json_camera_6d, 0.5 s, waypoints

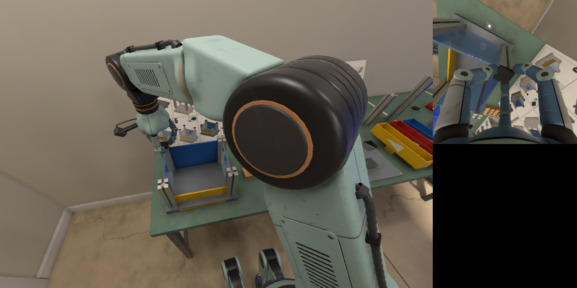R -177 2 541, 2 65 76, -14 -75 65, 31, tips 0 -22 146, 20 13 146, -20 12 146. Base. Head -12 48. Camera 574, 0 -67 -74
{"arm": {"position": [-0.177, 0.002, 0.541], "rotation": [-0.989, 0.121, -0.079, -0.143, -0.748, 0.648], "gripper": 0.031, "thumb": [0.000, -0.022, 0.146], "index": [0.020, 0.013, 0.146], "middle": [-0.020, 0.012, 0.146]}, "base": [0.000, 0.000, 0.000], "head": [-0.208, 0.838]}

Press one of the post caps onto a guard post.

{"arm": {"position": [-0.176, 0.004, 0.543], "rotation": [-0.989, 0.124, -0.076, -0.143, -0.745, 0.651], "gripper": 0.041, "thumb": [0.000, -0.027, 0.146], "index": [0.025, 0.016, 0.146], "middle": [-0.024, 0.015, 0.146]}, "base": [0.000, 0.000, 0.000], "head": [-0.205, 0.838]}
